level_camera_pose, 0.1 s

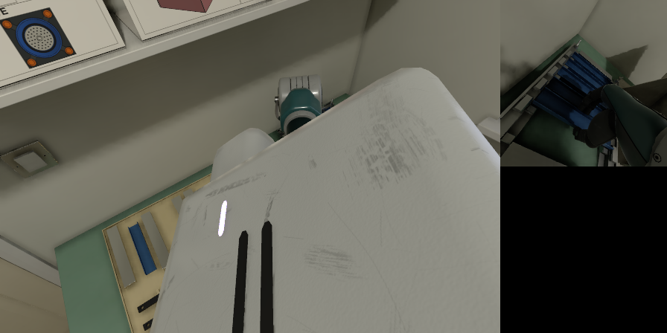R 208 764 822, 0 100 0, 83 0 56, 29, tips 15 24 124, 23 68 125, 6 68 126, -10 43 56, -22 41 51. Base. Camera 1649, -5 76 65, 100 7 0
R552691456500600500583500556029t500500500i500500500m500500500r500500500l500500500 B500500500

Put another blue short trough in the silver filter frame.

R552691456500600500583500556015t501514497i499493498m500493498
